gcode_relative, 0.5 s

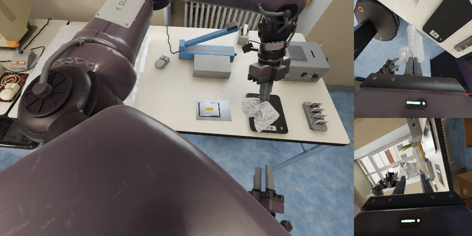R 397 -33 883, 81 59 3, -14 24 -96, 40. L 534 124 1002, -11 -41 -91, 96 -26 0, 1. Camera 98 51 1455, 32 38 -87, 77 -64 0

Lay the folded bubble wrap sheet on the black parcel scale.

T1 G91 G1 X3.7 Y15.8 Z7.4 A-3.9 B-17.5 C6.0 S39.6
T2 G91 G1 X0.0 Y0.0 Z0.0 A0.0 B0.0 C0.0 S0.0
